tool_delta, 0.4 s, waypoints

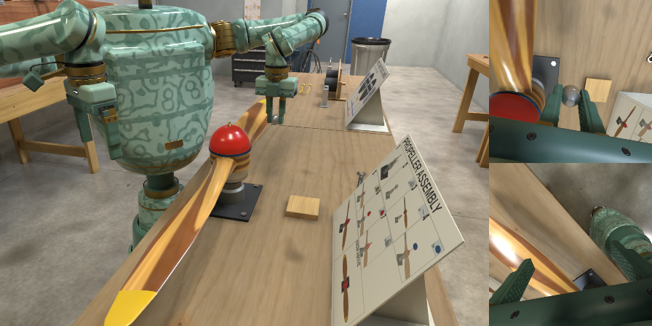R -280 265 620, 0 100 0, -73 0 69, 110. L 92 334 967, 2 100 0, 93 -1 -36, 23. Base. Camera 1433, 0 44 90, 100 0 0

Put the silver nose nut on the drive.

R500500500500500500500 L422428448501499536490 B500500500
